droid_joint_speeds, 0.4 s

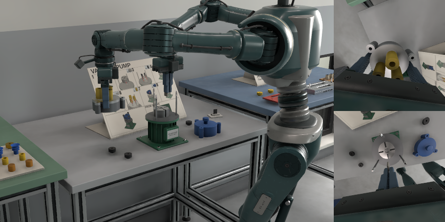R joints 101 4 -104 88 -79 78 111, 420 57 220, 1 0 -100, -49 -87 0, 3. L joints 98 42 -104 76 -82 83 63, 553 281 221, 0 0 -100, 50 -86 0, 93. Torso joints 459. Base. Camera -211 1540 655, 37 -87 -31, -92 -39 0

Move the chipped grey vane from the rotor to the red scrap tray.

[0.22, 0.47, -0.07, 0.37, -0.07, 0.01, -0.12, 1.00, -0.01, 0.00, 0.00, 0.00, 0.00, -0.01, 0.00, 0.25, 0.004, 0.000, 0.000, 0.000]
